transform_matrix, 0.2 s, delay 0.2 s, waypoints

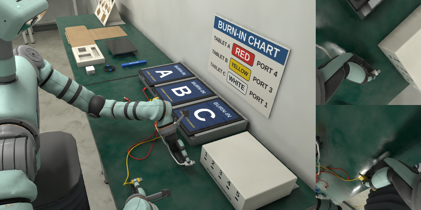R 350 -177 56, 14 99 0, 0 0 -100, 2, tips 11 32 105, 15 47 105, 3 47 105. L 542 -153 52, 16 -96 -22, -5 -23 97, 2, tips 14 -32 104, 19 -46 105, 6 -47 105. Base. Camera 226 -683 720, 30 76 -58, 93 -36 0
right matrix: 0.991 -0.001 0.136 0.350 -0.136 -0.002 0.991 -0.177 -0.001 -1.000 -0.002 0.056; gripper: 0.002; thumb: 0.011 0.032 0.105; index: 0.015 0.047 0.105; middle: 0.003 0.047 0.105
left matrix: 0.986 -0.048 0.159 0.542 0.144 -0.232 -0.962 -0.153 0.083 0.972 -0.222 0.052; gripper: 0.002; thumb: 0.014 -0.032 0.104; index: 0.019 -0.046 0.105; middle: 0.006 -0.047 0.105
base: 0.000 0.000 0.000

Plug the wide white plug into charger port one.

right matrix: 0.991 -0.004 0.136 0.349 -0.137 -0.004 0.991 -0.177 -0.003 -1.000 -0.004 0.057; gripper: 0.000; thumb: 0.014 0.055 0.094; index: 0.017 0.030 0.098; middle: 0.004 0.040 0.102
left matrix: 0.986 -0.050 0.158 0.542 0.142 -0.234 -0.962 -0.153 0.085 0.971 -0.223 0.053; gripper: 0.000; thumb: 0.020 -0.065 0.086; index: 0.016 -0.024 0.093; middle: 0.004 -0.034 0.099
